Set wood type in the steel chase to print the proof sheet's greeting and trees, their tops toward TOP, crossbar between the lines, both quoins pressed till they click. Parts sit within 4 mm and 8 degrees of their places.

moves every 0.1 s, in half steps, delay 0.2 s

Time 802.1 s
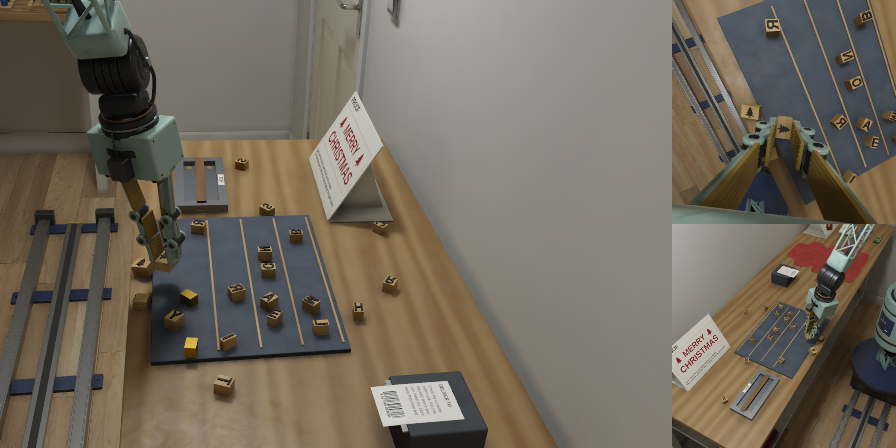C530 R440682536516599506593487466024e403504461

R525504644501472508500
R523504645502472507500
R523504645501472506500
R523504645501472506500
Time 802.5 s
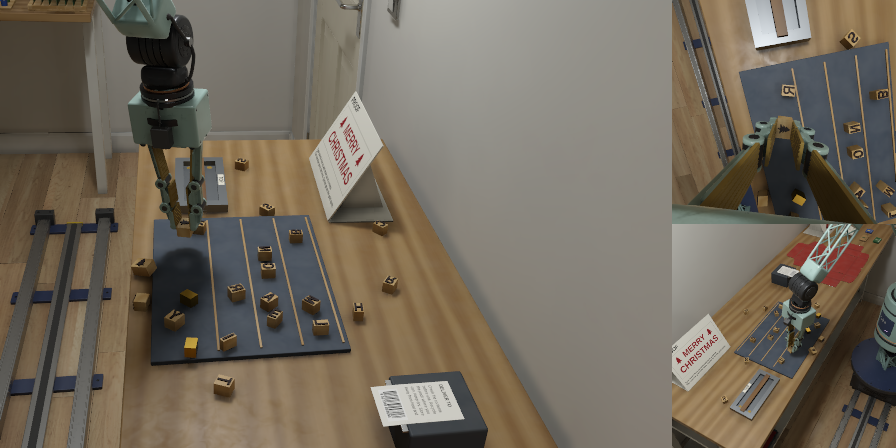C530 R444682566508600504599493486024e409516478

R523506645499472504500
R524508635499474504500
R520512622499478504500
R515514587502484501500
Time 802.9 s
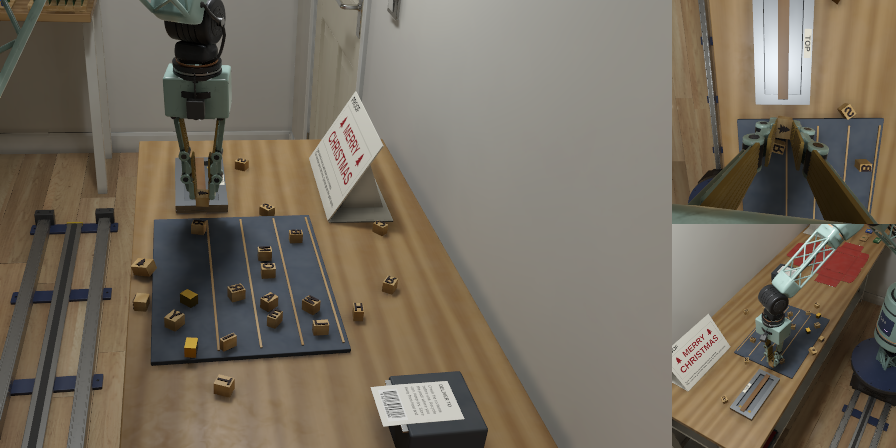C530 R448682596502600500600498507024e414535497

R510514552504490501500
R505510519
hold
hold
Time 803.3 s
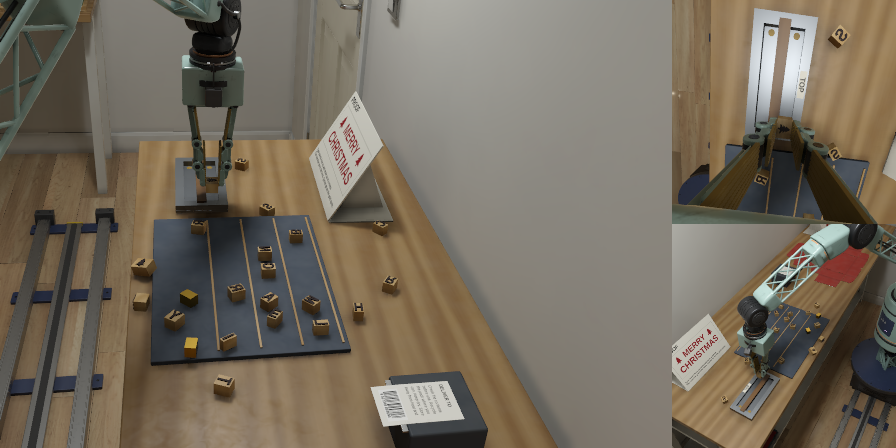C530 R450684611499600498599501517024e417552510

R504500498
hold
R502508501498500499500
R500516500
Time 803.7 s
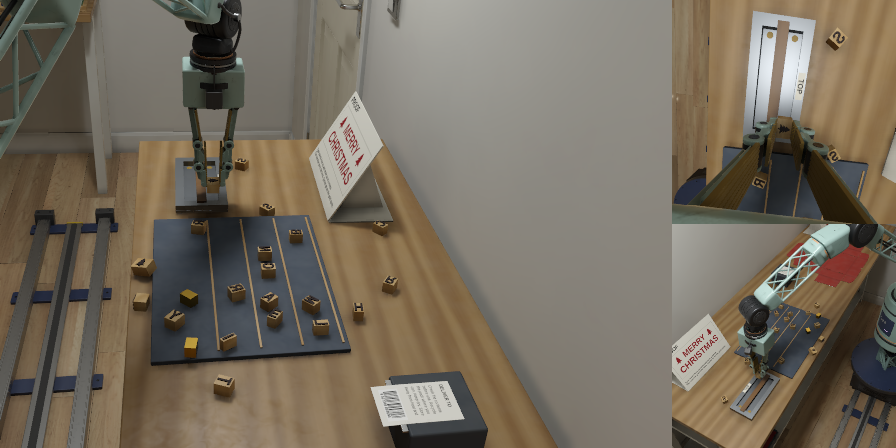C530 R450685612499600500599501517024e418551509

R500520500
R500516500
R497508500
R494504498
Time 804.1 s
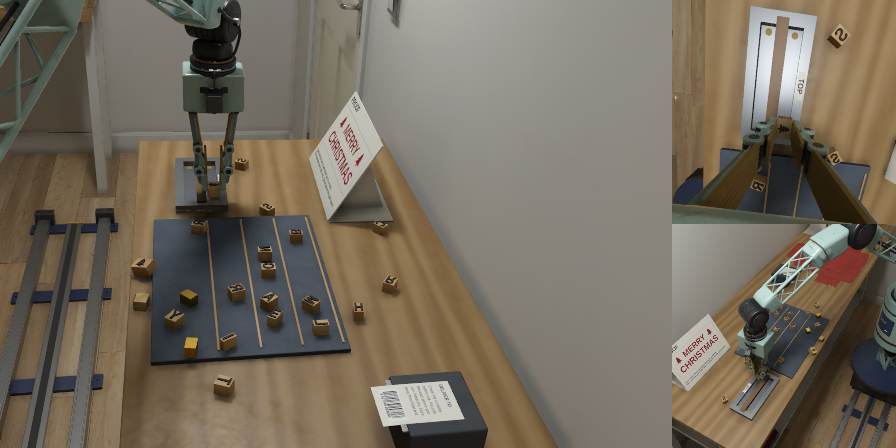C530 R450688612500600500599500517024e418553511

R494502498
R498506499
R501508496
R502512494
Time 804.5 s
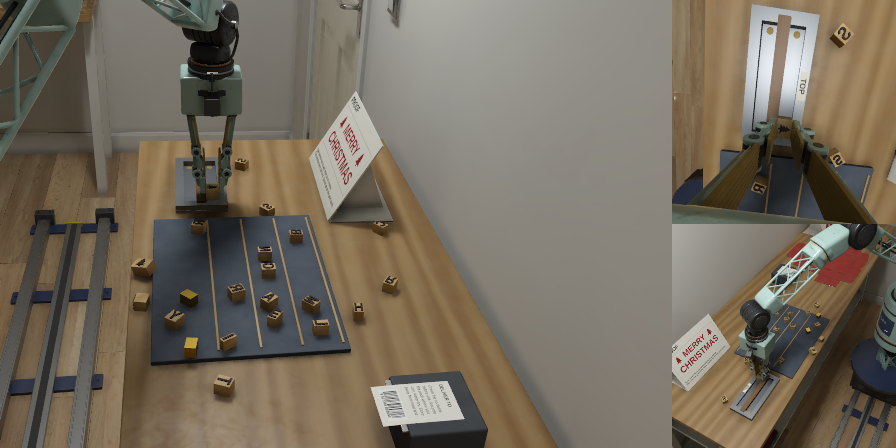C530 R449689612500600500599500517024e417552511

R502510494
R503508497
hold
hold
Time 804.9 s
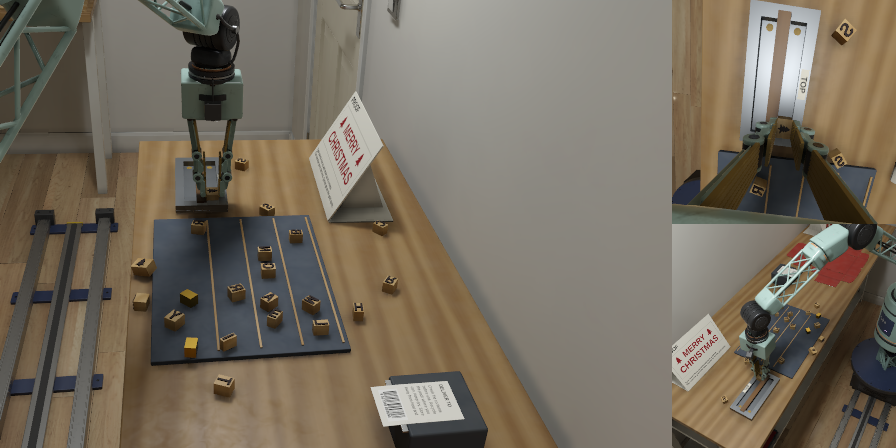C530 R450691611500600501599500517024e418553511

hold
R500500497498500499514
R500500497498500499508
R500498497
R501494498
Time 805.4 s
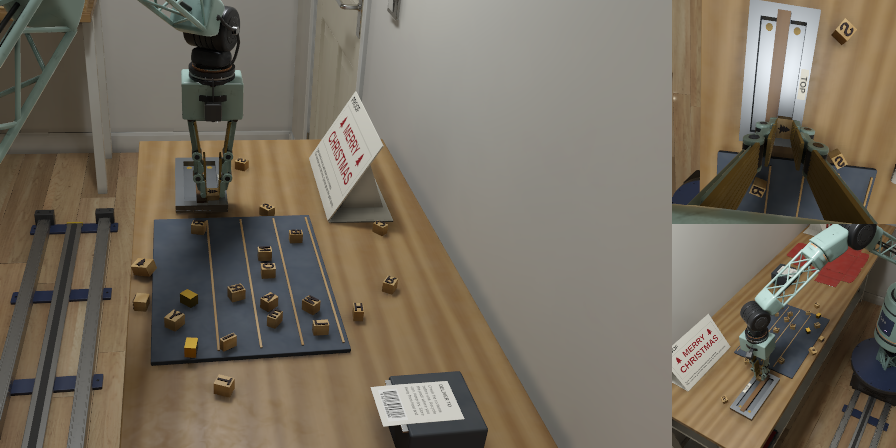C530 R450691611500600500599500517024e418553511

R500490500
R501488498
R506486489500502500500
R515482476500506500512
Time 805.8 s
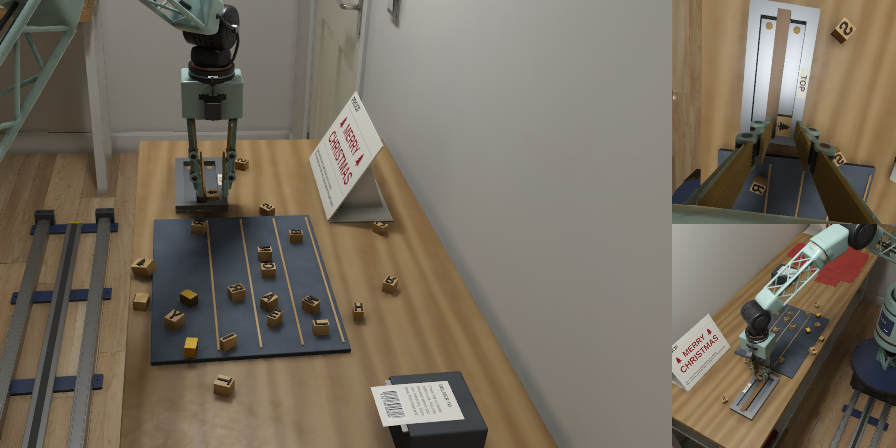C530 R450690611500600500599500517039e418552510

R533484447500514500500
R550488420500522500500
R566494394500528500500
R571496385499530502500
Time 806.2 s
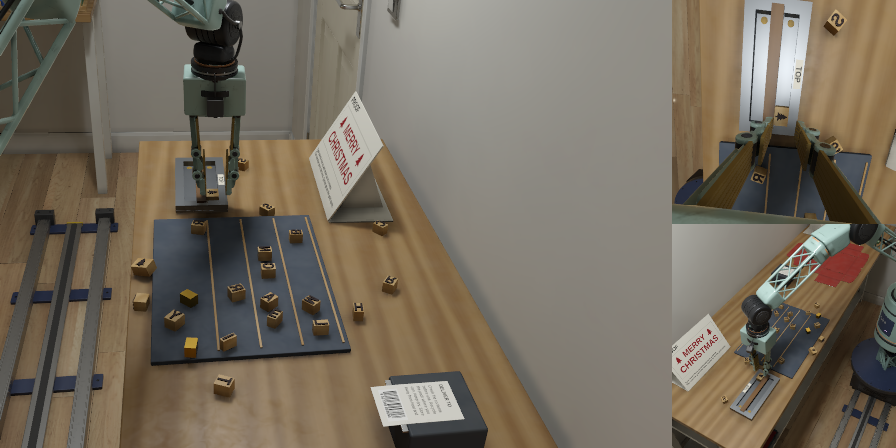C530 R453687605501600500599499512044e419548506

R573498379499532502500
R573500379497532500500
R573498379497532500500
R573498382496532499500
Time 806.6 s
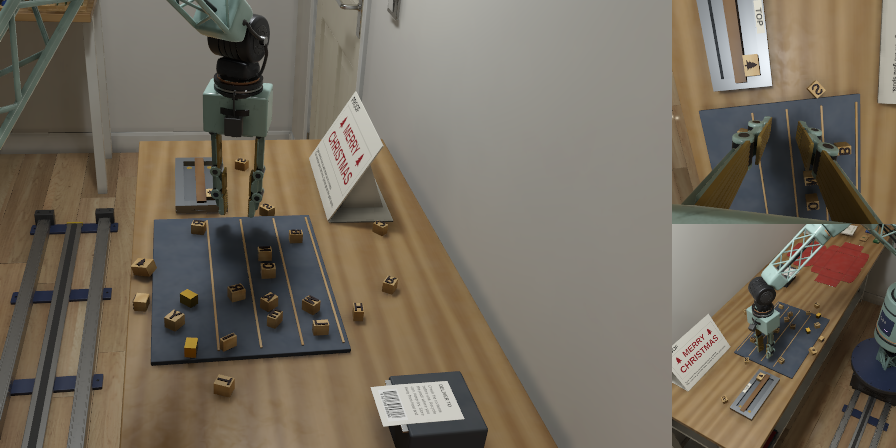C530 R468686583500600502600500491045e427535492

R573498379494532501500
R572498380494532501500
R574500380496532499500
R573500382496530499500
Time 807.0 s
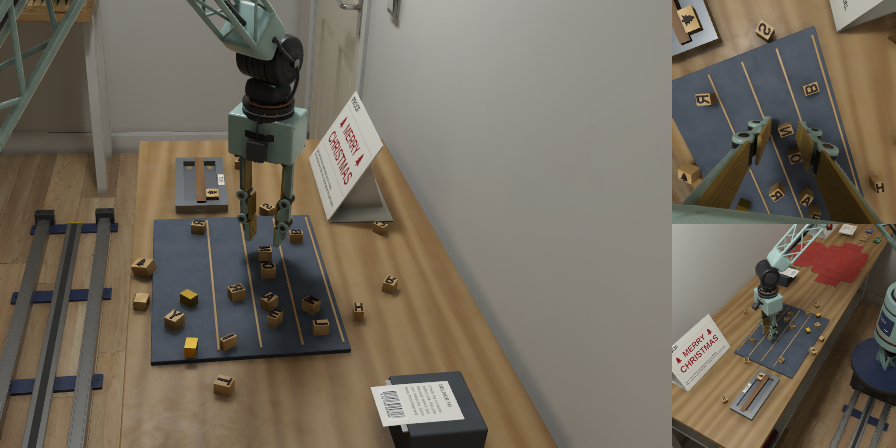C530 R483686558500600502595501468045e435527478

R571500385496530499500
R566498394496528499500
R550498420496522499500
R533500447496514499500
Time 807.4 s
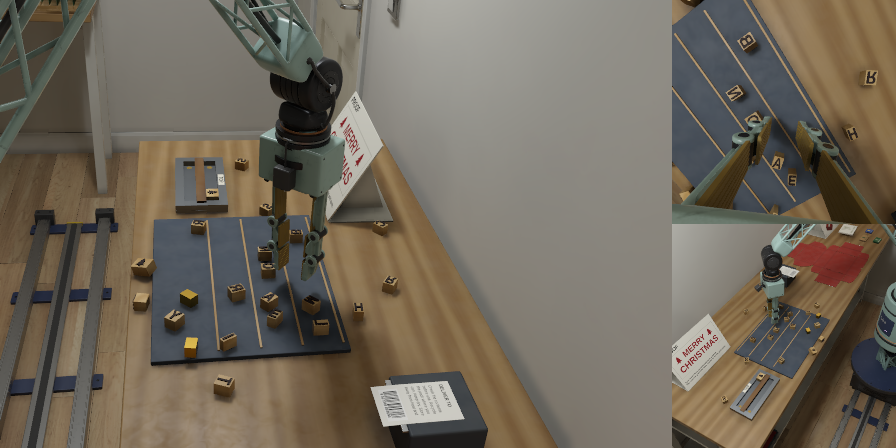C530 R498686533500600502585501447045e444521465

R516500477
R505500494
hold
hold
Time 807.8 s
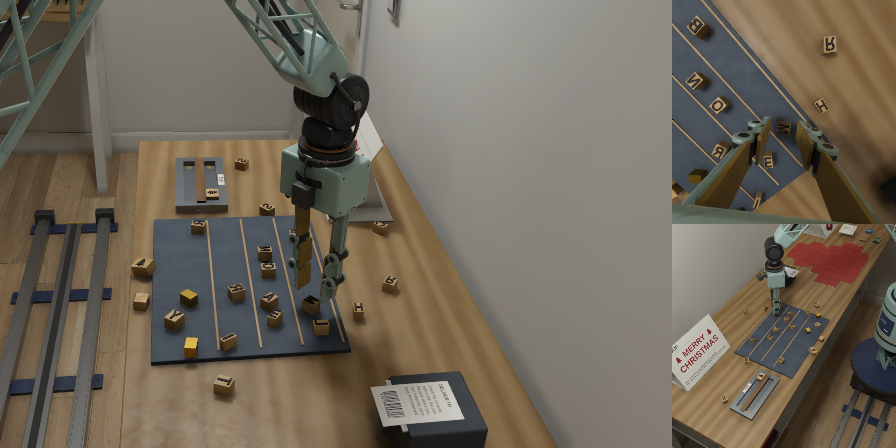C530 R506686520499600501578502438045e448519458

R502500501498500499500
hold
R499506502500500500491
R499518502
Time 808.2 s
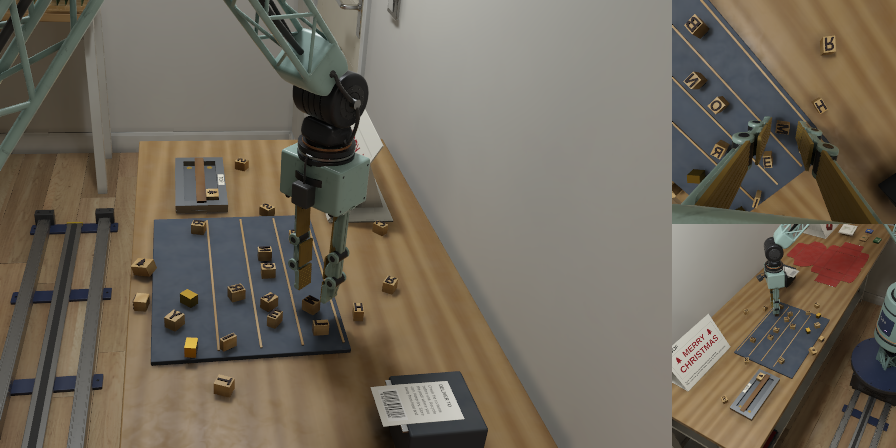C530 R506686521500600500578500438045e448519459

R499524502500498500500
R502524501
R500516500
R500510500
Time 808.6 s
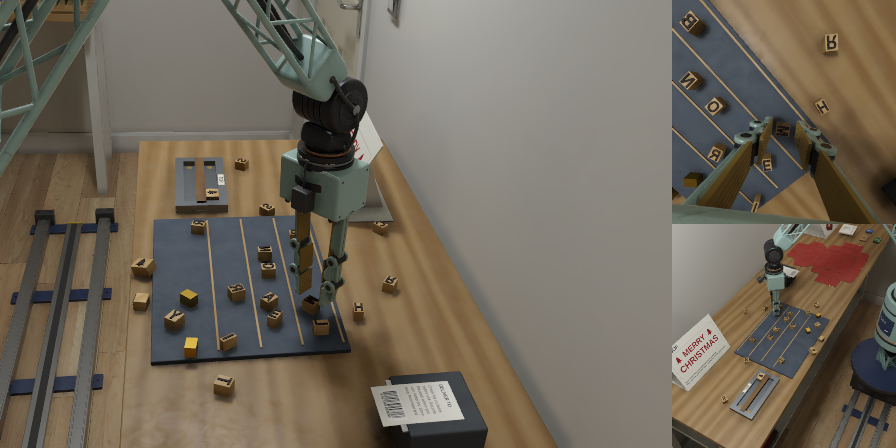C530 R506689521500600500579500438036e449521460

R498504499500500500482
R500502500
hold
R500502500
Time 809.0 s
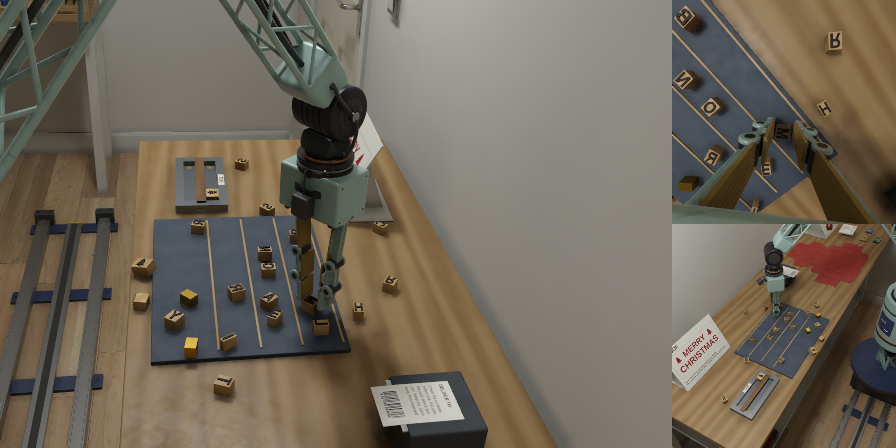C530 R506691521500600500579500439027e450522461

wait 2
R500494500500500500490
R499482502
R494466511500498500500
R485458524500494500500
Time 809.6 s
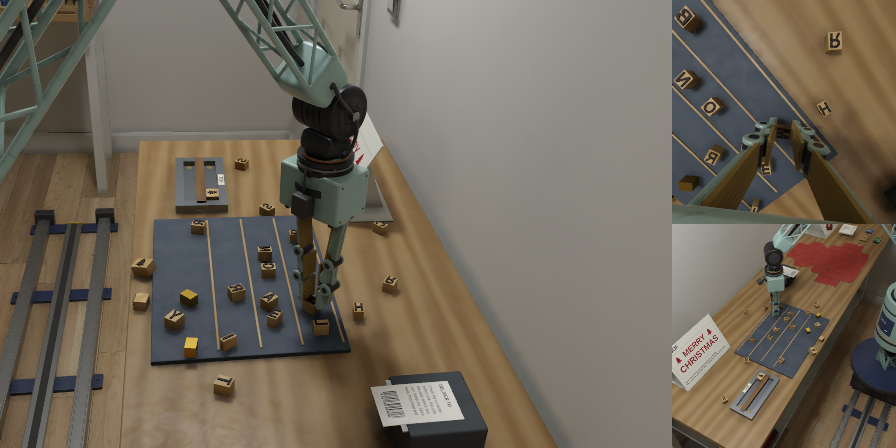C530 R506691521500600500579500439025e450522461

R470464556500488500500
R455478584500480500500
R440494609498474499500
R434500619500472500500
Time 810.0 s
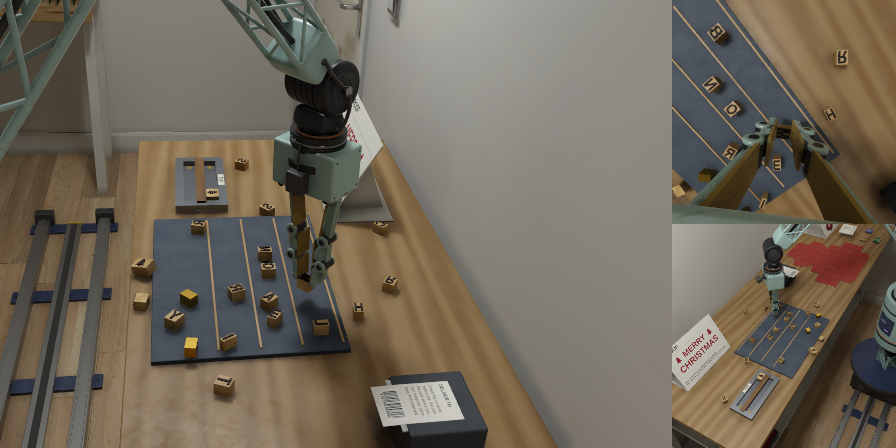C530 R501683528500600500583500444024e445519461

R432502625502472501500
R432502625503472503500
R430500624504470501500
R432502622504470501500
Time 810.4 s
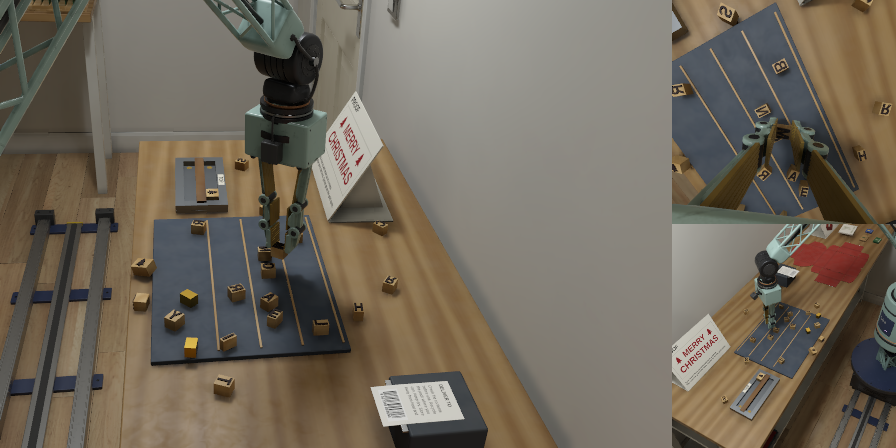C530 R488683553501600498592499461024e438525474

R430502624504470501500
R433502623504472501500
R432502622506472502500
R433502623506472502500
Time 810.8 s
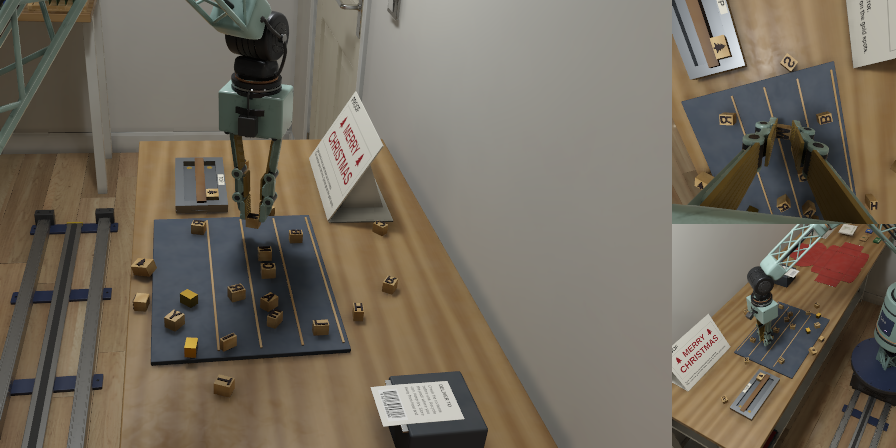C530 R473683578501600497598499482024e430533489

R433502623504470501500
R434502622504472501500
R440508611504474501500
R449512595504478501500
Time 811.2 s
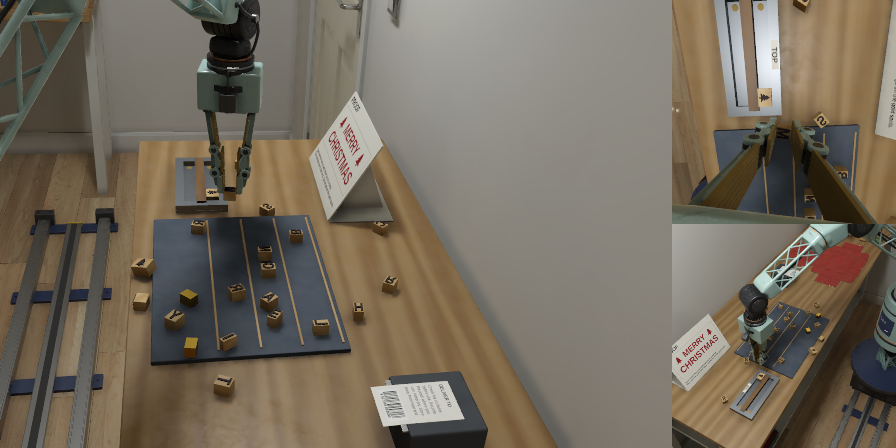C530 R458682604501600498600499503024e422545503

R465512565504484501500
R482510535
R496506512506498502500
hold
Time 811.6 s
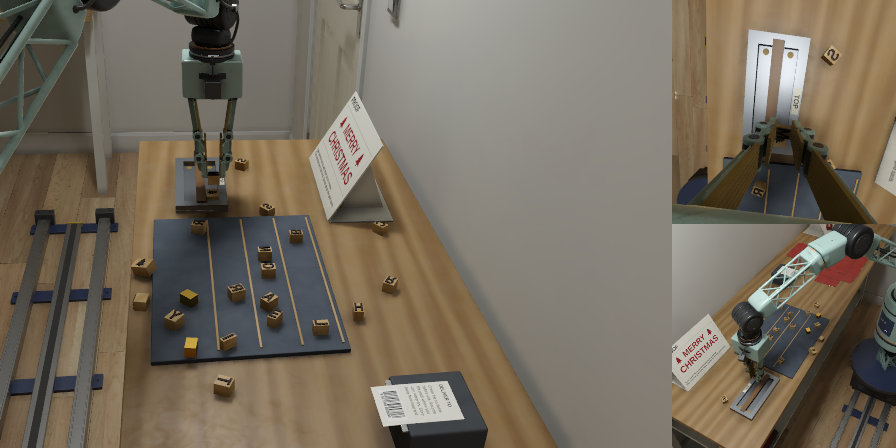C530 R449684621501600498599499517024e417559515

hold
hold
R500510500
R500520500
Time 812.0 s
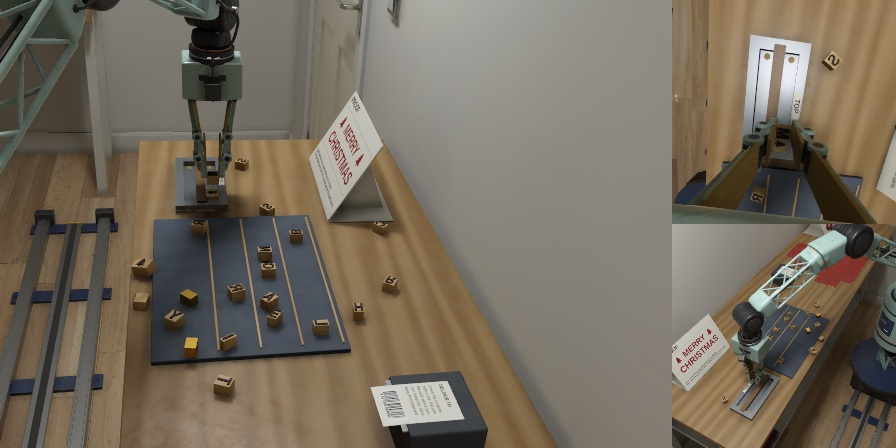C530 R448685621500600500599500517024e417559515

R500522500
R501514498
R498506496
R495504493
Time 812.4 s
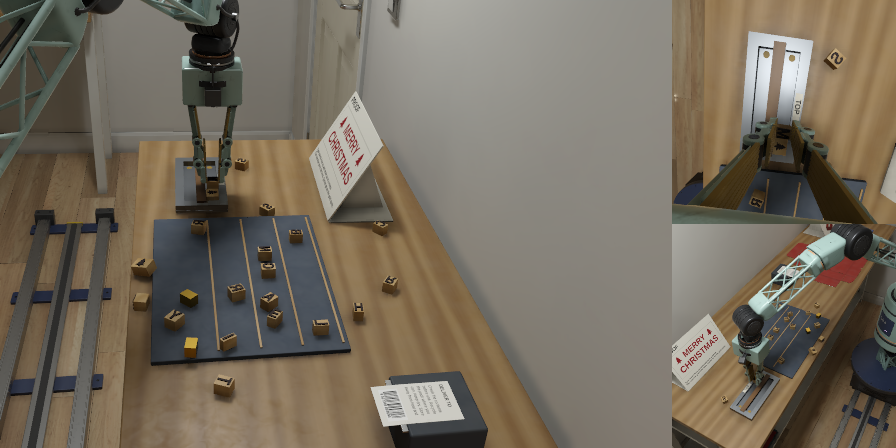C530 R448688621500600500599500517024e417560516

R495502493
R499506494
R501510496
R503512497
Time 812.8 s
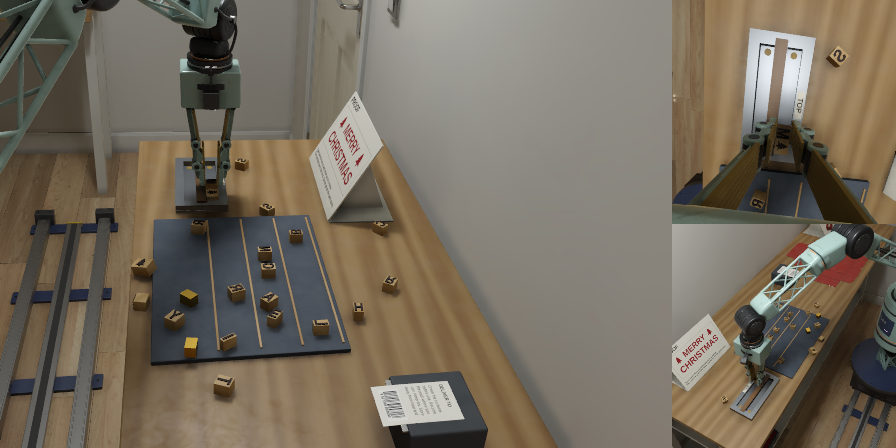C530 R448689620500600500599500517024e416559515

R501512498
R501508498
R501504498
hold
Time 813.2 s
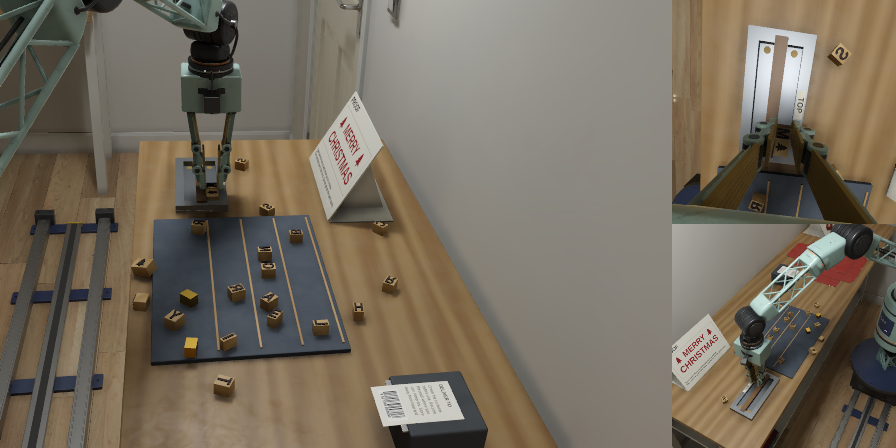C530 R448691620500600500599500517024e417560516

hold
R501500498498500499515
R501498498498500499507
R501496498
R500494500
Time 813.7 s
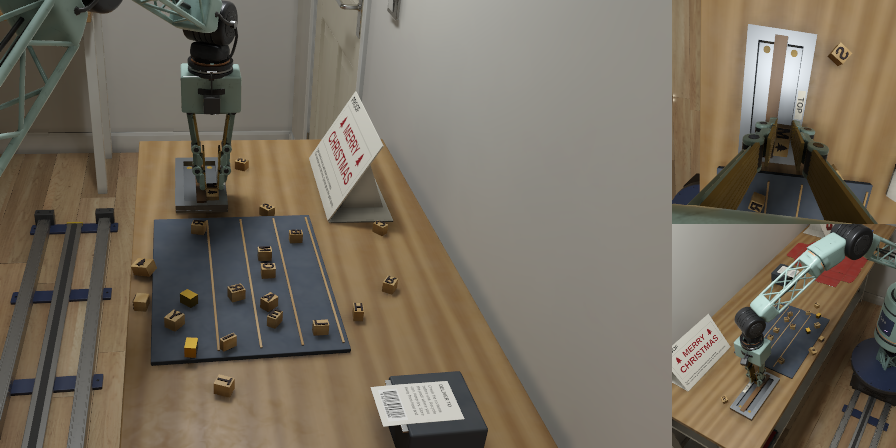C530 R448691620500600500599500517029e417560516

R500492500
R501490498
R503484490500506500500
R510482475500514500514
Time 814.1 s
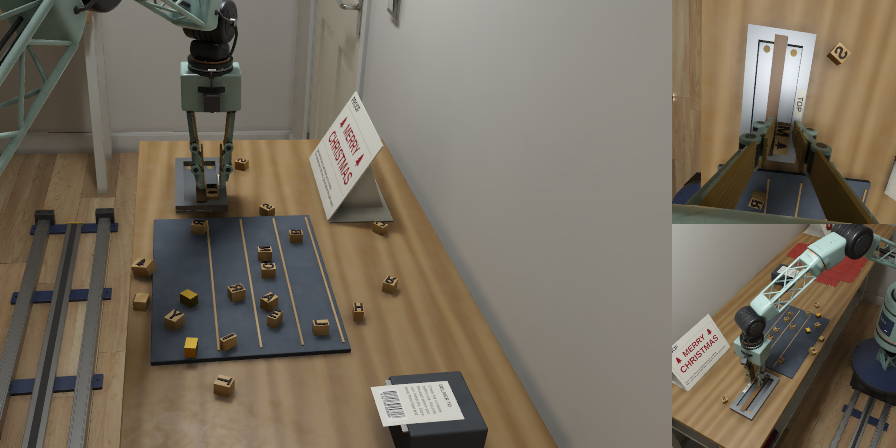C530 R448690620500600500599500517032e417560516

R521484442502532501500
R535490410500550500500
R543494383500564500500
R545496374499568502500
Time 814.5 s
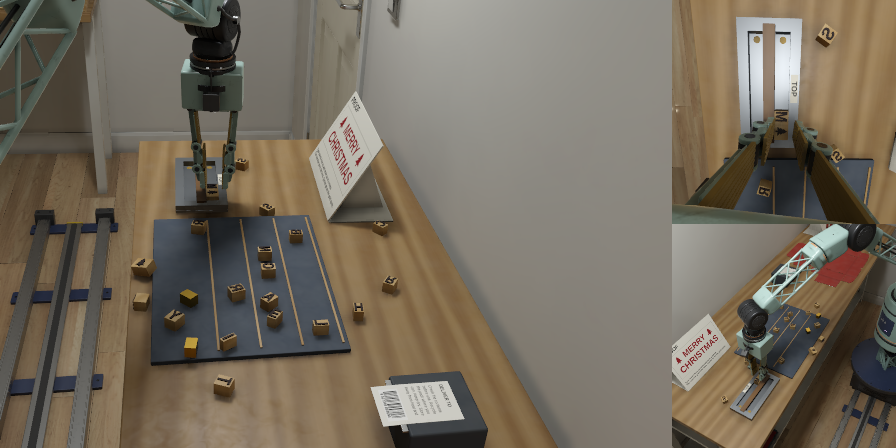C530 R450687614501600500600499505033e418554511

R549498367499572502500
R550498368496572502500
R548496369496572502500
R550498368496572502500
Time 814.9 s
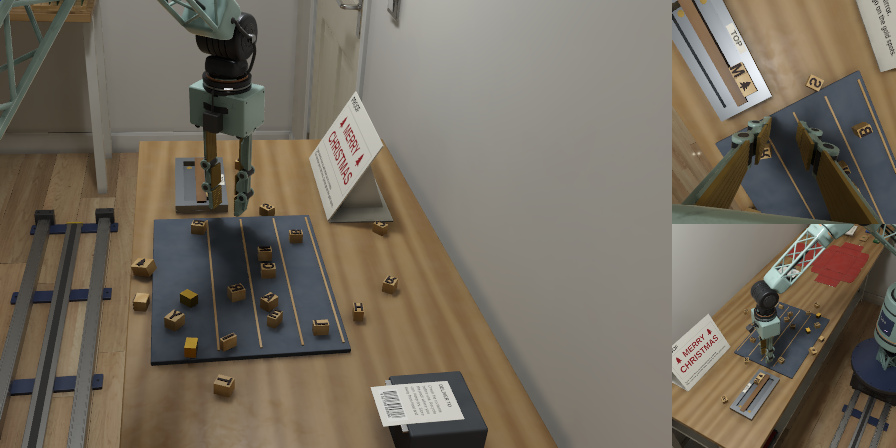C530 R460687589501600502591500458046e423537496

R549498367494572501500
R550500368494572501500
R549498370494572501500
R549498370494572501500
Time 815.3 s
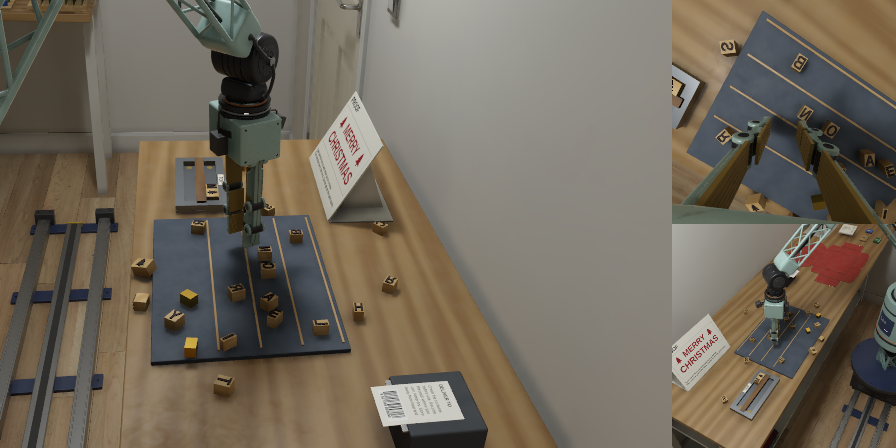C530 R472686558500600502552502414046e428525480

R549500370494572501500
R549500370494572501500
R548500374494570501500
R545498384494564501500
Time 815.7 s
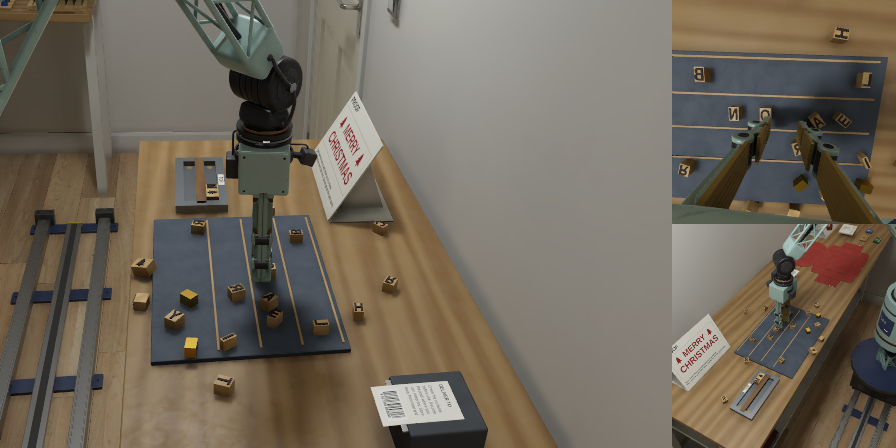C530 R482686531500600502501502400046e434517465

R534500411494550501500
R521500442496532499500
R510502475496514499500
R505498491496504499500
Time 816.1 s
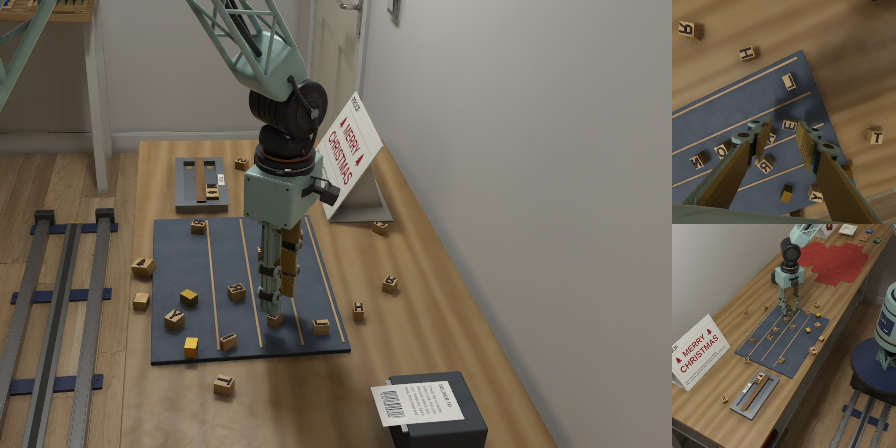C530 R491686509499600502460502408046e439512452

hold
hold
hold
hold
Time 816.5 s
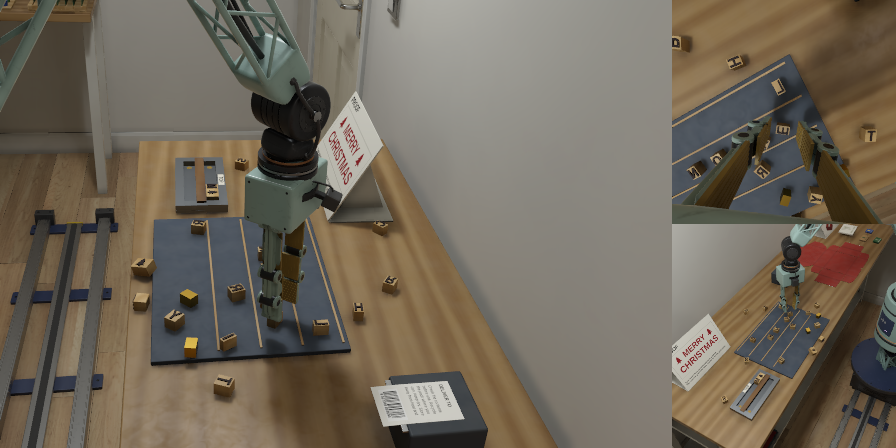C530 R491686507500600501457500410046e440511451

R500502503
hold
hold
hold
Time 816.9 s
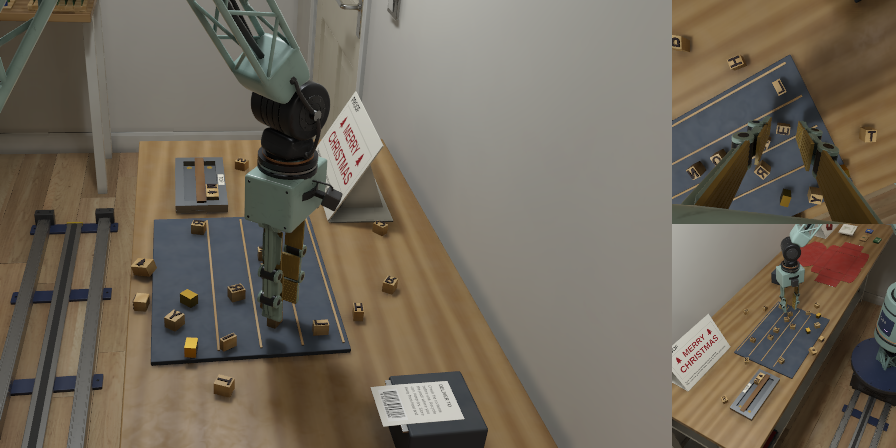C530 R491686507500600500457500410046e440511451

R500510500500500500491
R500522500
R500526500
R500520500
R500512500
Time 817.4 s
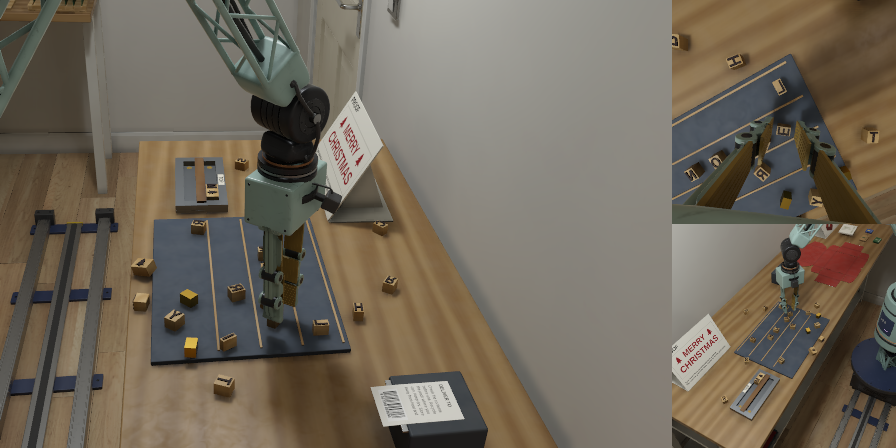C530 R491688508500600500457500410037e441512453

R500506500500500500481
R500502500
R500502500
hold
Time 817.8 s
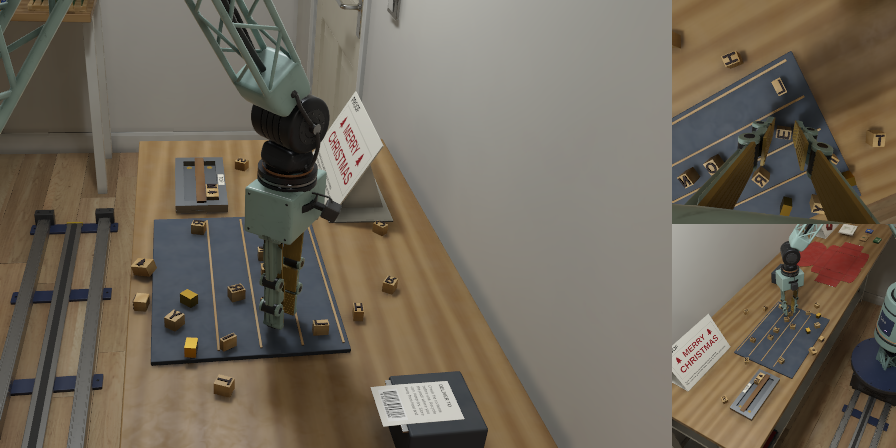C530 R491691508500600500457500410034e442514454

hold
R500494500
R499482502500500500490
R497466510500494500500
R491458524500488500500
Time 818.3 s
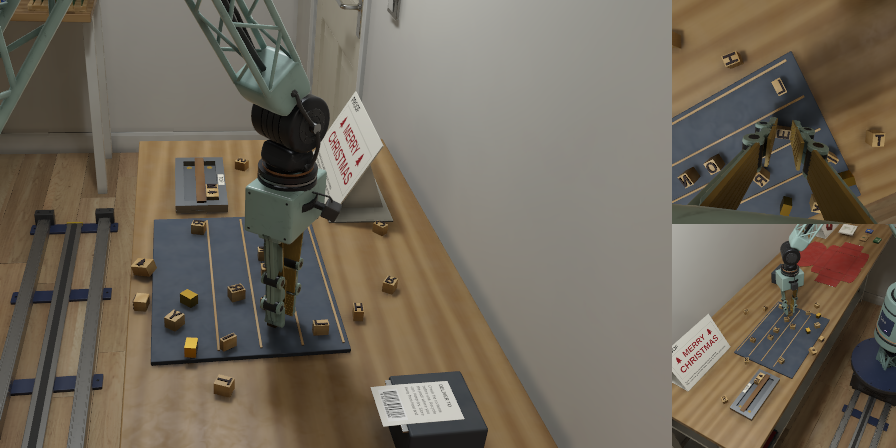C530 R491691508500600500457500410024e442514454

R480466556500472500500
R468480587500454500500
R459494614497440500500
R456500624500436500500
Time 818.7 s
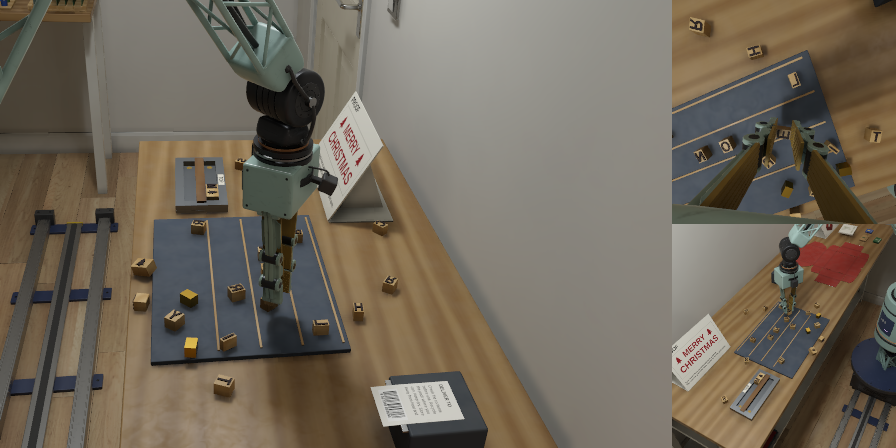C530 R489683515500600500471500404024e438511453

R455502628502434501500
R454500630504432501500
R454502630506432502500
R452502631506432502500
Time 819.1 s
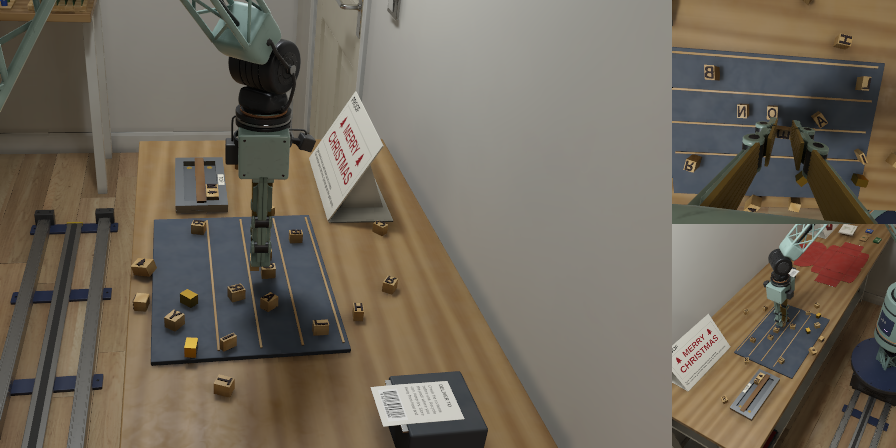C530 R479682541501600497517497401024e433518468

R454502630506432502500
R452502631504432501500
R455502628504432501500
R455502631504432501500
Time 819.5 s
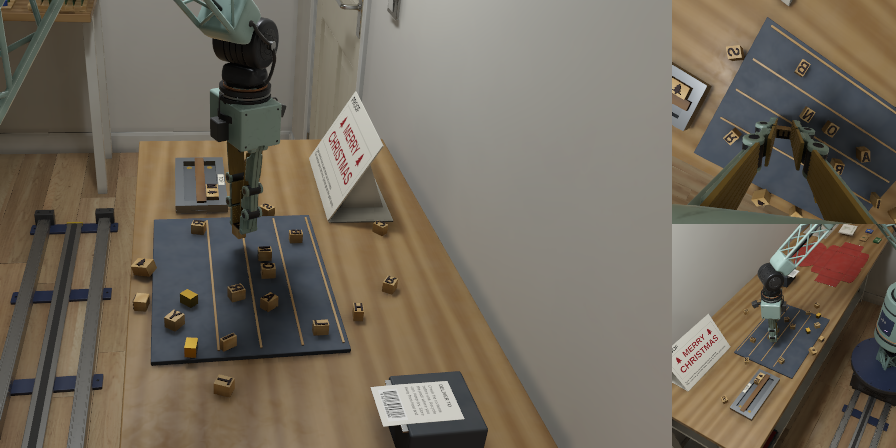C530 R469682568500600498562498421024e427526482

R456502630506434502500
R454504630506434502500
R454504630504432501500
R456504630506432499500
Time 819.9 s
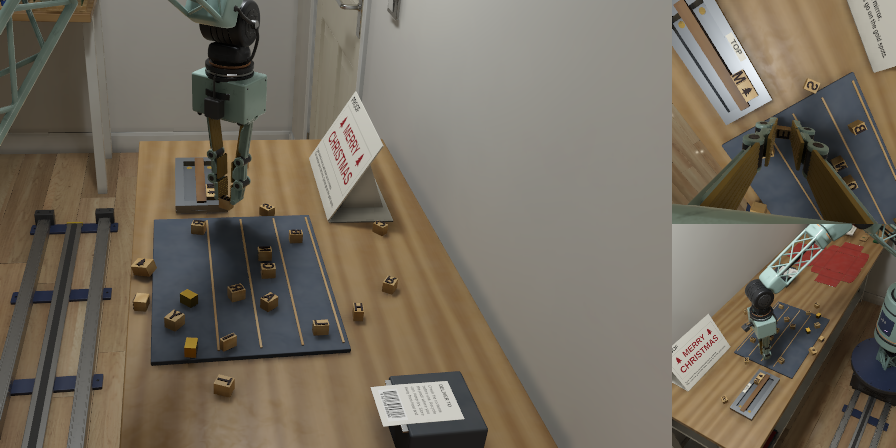C530 R459682594500600497591499460024e423539498

R461508618506440499500
R465510600507448501500
R477512569507466501500
R489512535504482501500
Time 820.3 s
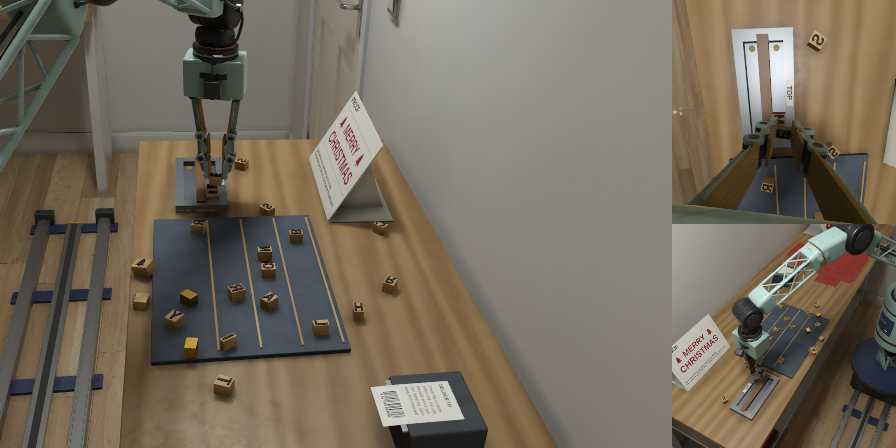C530 R450683619500600498600500505024e418557513

R497506513
hold
R503500500503500500500
hold
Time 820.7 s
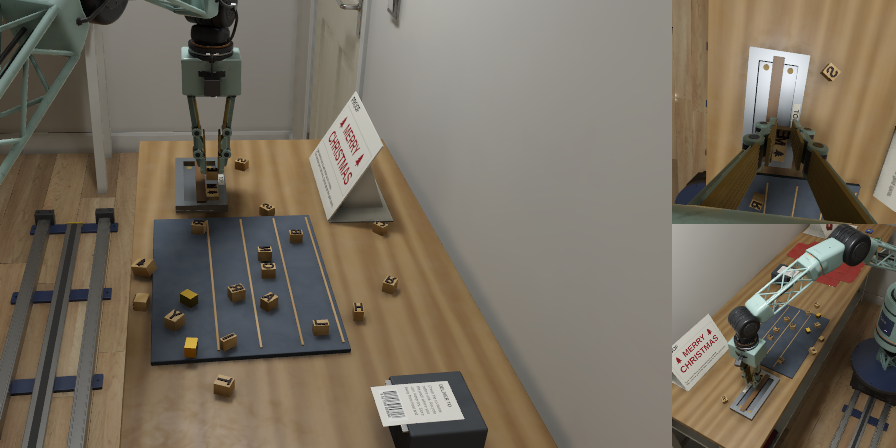C530 R447685626500600499599500517024e416565519

hold
R500510500
R499518502
R500522500
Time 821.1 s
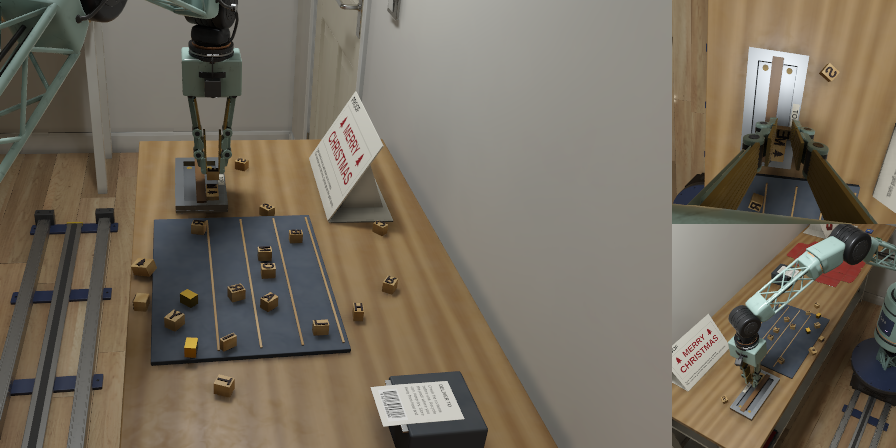C530 R448685626500600500599500517024e416564518

R500514497
R498506496
R494502495
R495502493
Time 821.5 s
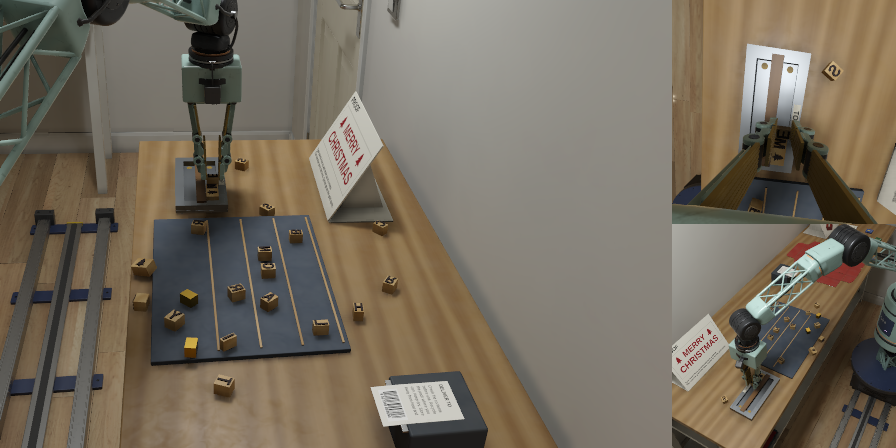C530 R448688626500600500599500517024e416565519

R498506493
R502510494
R503512497
R503510500
